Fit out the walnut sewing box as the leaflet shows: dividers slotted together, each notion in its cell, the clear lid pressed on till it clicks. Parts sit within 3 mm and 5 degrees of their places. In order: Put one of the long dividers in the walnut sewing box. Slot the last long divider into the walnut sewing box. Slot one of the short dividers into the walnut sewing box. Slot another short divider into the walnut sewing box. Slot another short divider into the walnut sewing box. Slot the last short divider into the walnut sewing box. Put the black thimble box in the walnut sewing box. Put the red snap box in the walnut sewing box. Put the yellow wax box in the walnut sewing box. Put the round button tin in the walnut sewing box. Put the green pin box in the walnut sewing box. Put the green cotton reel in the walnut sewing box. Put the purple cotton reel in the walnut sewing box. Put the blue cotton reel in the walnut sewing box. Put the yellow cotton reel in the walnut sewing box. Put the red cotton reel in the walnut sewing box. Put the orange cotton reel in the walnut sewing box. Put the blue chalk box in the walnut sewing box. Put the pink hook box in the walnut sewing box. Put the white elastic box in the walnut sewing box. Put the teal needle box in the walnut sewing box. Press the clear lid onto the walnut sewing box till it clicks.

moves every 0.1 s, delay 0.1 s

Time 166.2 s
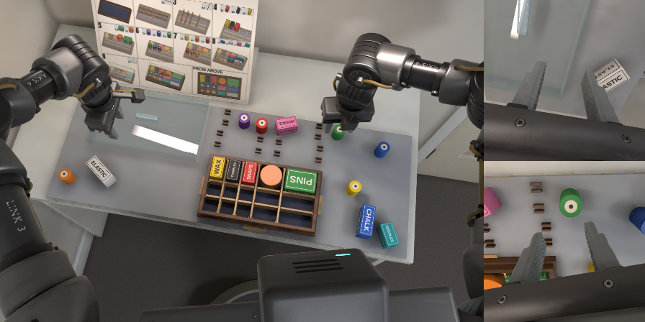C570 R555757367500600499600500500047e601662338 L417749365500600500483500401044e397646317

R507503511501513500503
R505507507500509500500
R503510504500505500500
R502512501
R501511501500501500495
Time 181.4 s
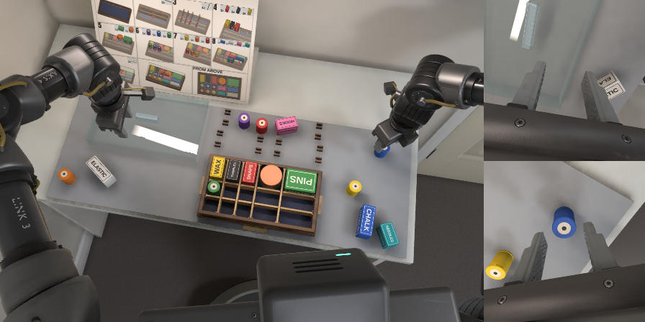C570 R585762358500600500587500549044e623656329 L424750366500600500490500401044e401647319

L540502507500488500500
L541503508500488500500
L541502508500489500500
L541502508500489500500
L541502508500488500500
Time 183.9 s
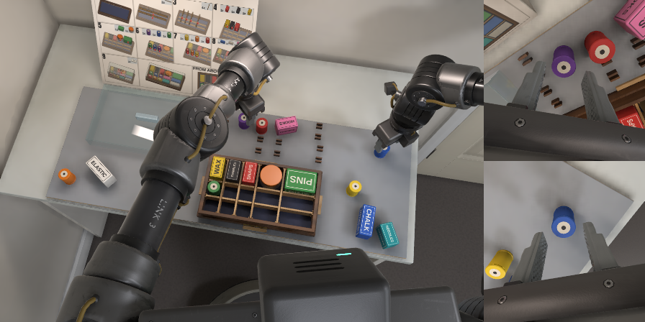C570 R585762358500600500587500549044e623656329 L495763379500600499557499418044e473671325

hold
L499501500
L500503500
L500505500
L500507500
L500509499
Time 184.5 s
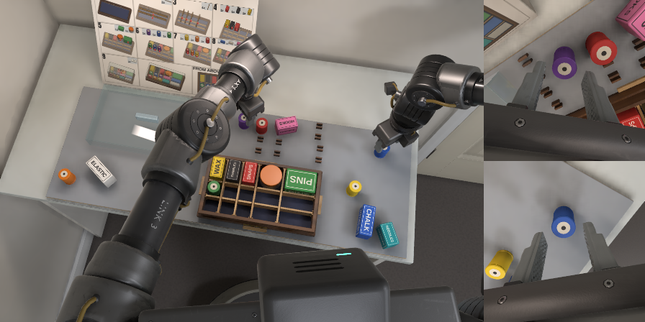C570 R585762358500600500587500549044e623656329 L495764380501600499557499418044e474672325

L500509499
R499500500 L500508500
L500507501e499505500
Re501498500 L500506500
L500504500
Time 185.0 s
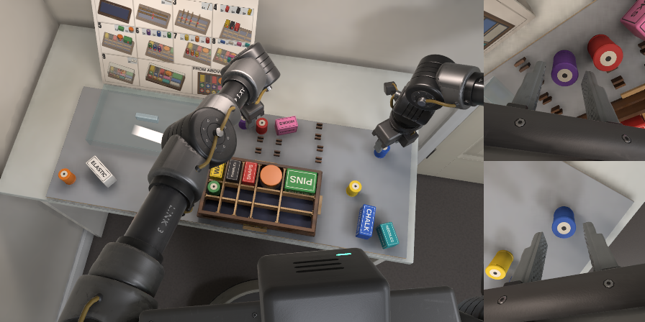C570 R585762358500600500587500549044e623656329 L495768380500600499557499418044e476676323

L500501500
L500501499
hold
R501500500 L500500500
hold
R500500500 L500500500500500500496
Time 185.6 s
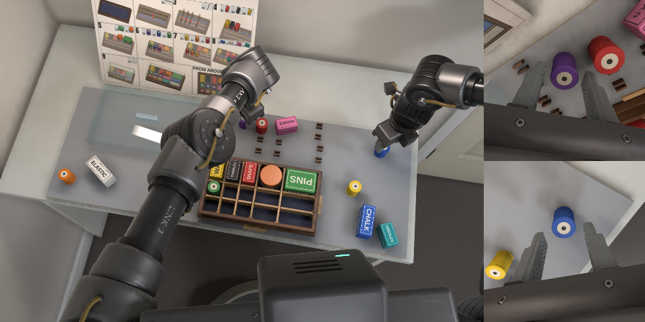C570 R585762358500600500587500549044e623656329 L495770380500600499557499418044e476677324

hold
hold
L499500500501500500505
L499500500501500500505
L500500500500500500505
L501499499499500500505
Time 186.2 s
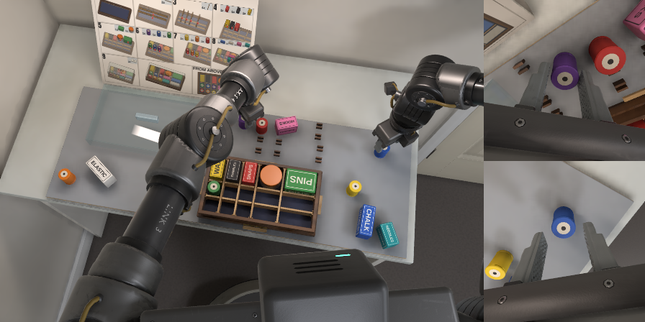C570 R585762358500600500587500549044e623656329 L495770380500600500557500418035e475676324

L501499499500500500505
L500500500500500500505
hold
hold
hold
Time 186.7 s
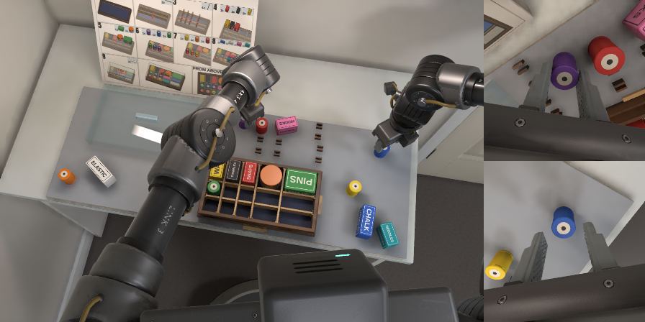C570 R585762358500600500587500549044e623656329 L495770380500600500557499418030e476677323

L499497499
L499495499
L499490500
L500485500
L500481500
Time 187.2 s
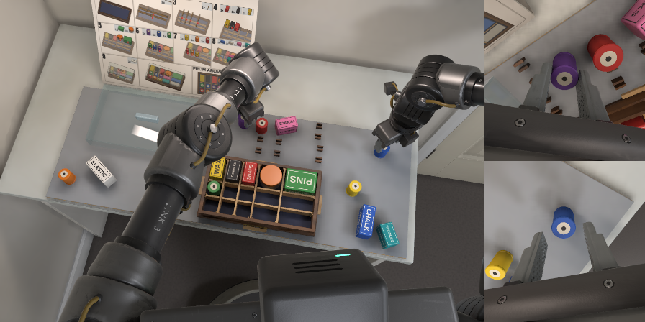C570 R585763358500600500587500549044e623656329 L495768379500600500557500418030e474675325

L500479499
L501478498
L500479496500498500500
L500483489499495500500
L499487482499492500500
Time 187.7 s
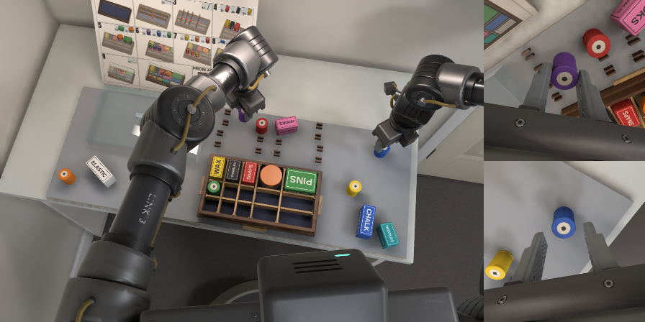C570 R585763358500600500587500549044e623656329 L495757379500600500558500418030e467665328

L500492472500488500500
L500496466500485500500e464494504
L501499462500484500500
L501499460499483500500e476495501
L501499460499483500500e480494500
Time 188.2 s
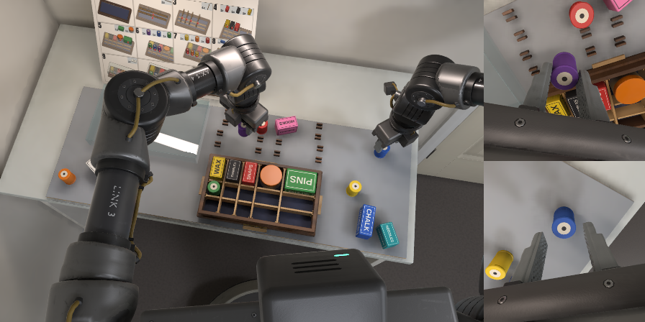C570 R585762358500600500587500549044e623656329 L495753365500600501574500433030e450661331

L501499460499483500500e485492500
L501501460499483500500
L500500462500482500500
L501501461500482500500e491503499
L501501462499483500500e497495500
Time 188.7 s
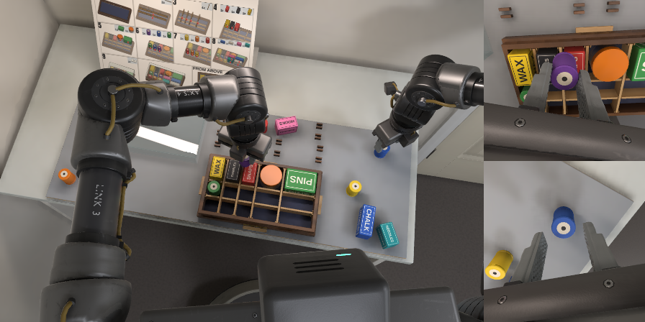C570 R585763358500600500587500549044e623656329 L496753344500600500591500459030e442660331

L502503466499486500500
L501505473499489500500
L501508483500493500500
L500510491500496500500
L500511496
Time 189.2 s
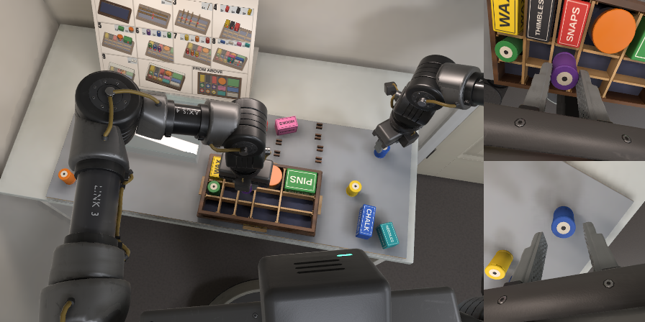C570 R585762358500600500587500549044e623656329 L496755329500600500598500481030e441661331

L500510498
L500507499
L500504500
hold
hold
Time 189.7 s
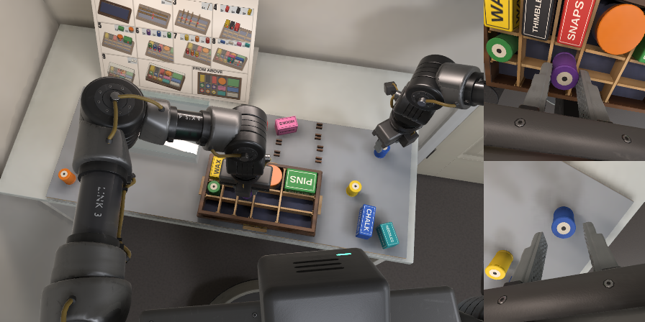C570 R585762358500600500587500549044e623656329 L496760328500600500598500482030e442665330

L500500500
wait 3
L501501499
L500503499
L500505499
L500506500
L500507500
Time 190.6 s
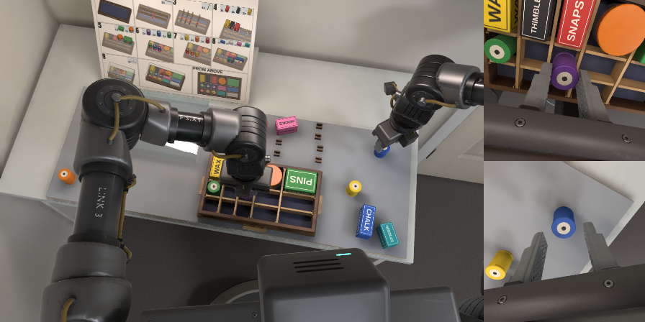C570 R585762358500600500587500549044e623656329 L496761328500600500598500482030e442666330

L500508500
L500509499
L500509499
L500509500
L500507500
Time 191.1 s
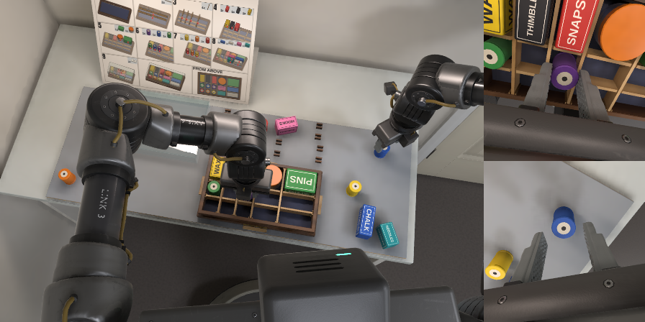C570 R585762358500600500587500549044e623656329 L497765328500600500598500482030e442669330

L500505500
L500504500
L500503500
hold
hold
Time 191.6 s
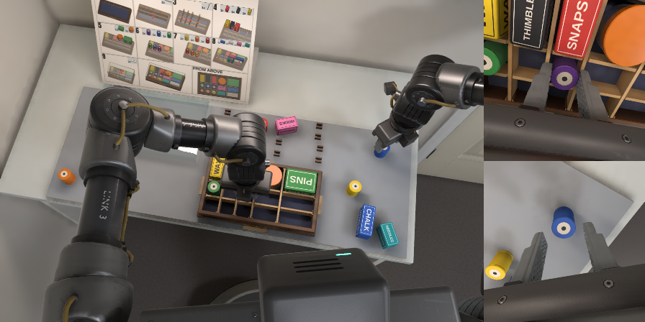C570 R585762358500600500587500549044e623656329 L497768328500600500598500482030e443671329

L500501500500500500514
L500501500500500500510
hold
L500500500
hold
hold
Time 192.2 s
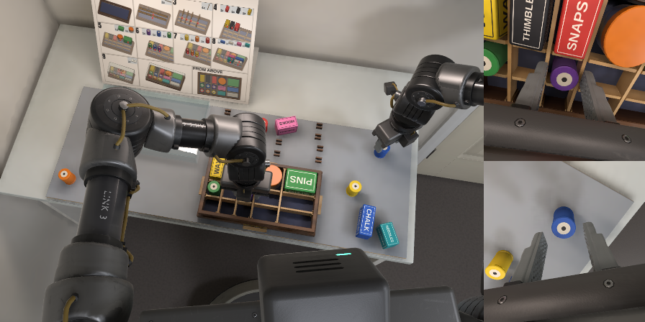C570 R585763358500600500587500549044e623656329 L497768328500600500598500482040e443671329

Le501496501
hold
L499500500
hold
hold
L500498499
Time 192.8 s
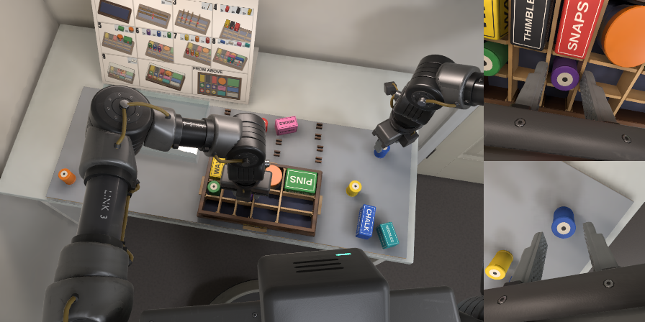C570 R585762358500600500587500549044e623656329 L496768328500600500598500482040e443670329

L500495499
L500490500
L500487501
L500483501
L499481500
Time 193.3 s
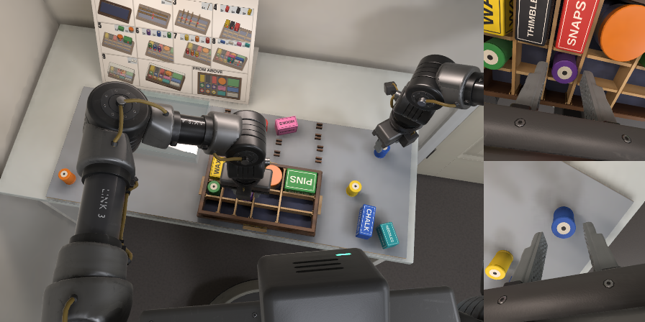C570 R585762358500600500587500549044e623656329 L496764328500600500598500482040e442668330

L494482500500501500500
L487485501500502500500
L478489502499504500500
L468493503499506500500
L460497504500508500500
